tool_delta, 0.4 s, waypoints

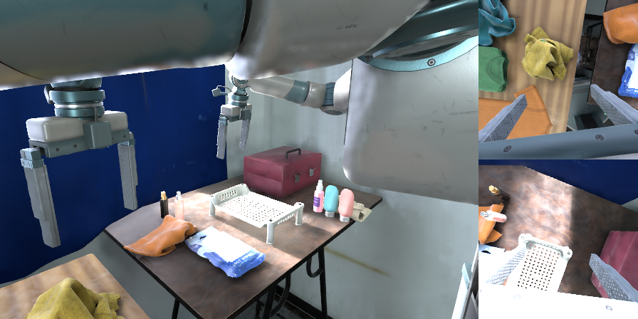R -24 249 1004, -11 99 9, 54 -1 84, 128. L -233 218 425, 0 100 0, 49 0 87, 128. Base. Camera 461, 0 27 96, 100 -1 0

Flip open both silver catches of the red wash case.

R448574496499501501500 L500499500500500500500 B500500500
